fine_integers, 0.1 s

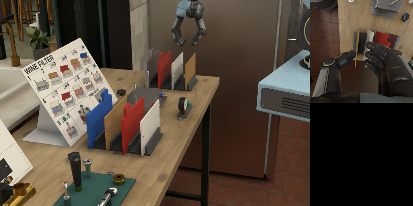R 719 -310 219, 9 4 -100, 92 38 10, 24, tips 0 -27 175, 30 21 178, 0 21 178, -30 21 178. Camera -209 1205 684, 54 -74 -39, -81 -58 -2
71856,-31010,21851,17112,25739,1299,2439,0,-2708,17521,3034,2061,17769,0,2061,17769,-3034,2061,17769

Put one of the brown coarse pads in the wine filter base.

72131,-34248,19631,17932,25040,1319,1906,0,-2008,17321,3034,1860,17669,0,1861,17669,-3034,1861,17669
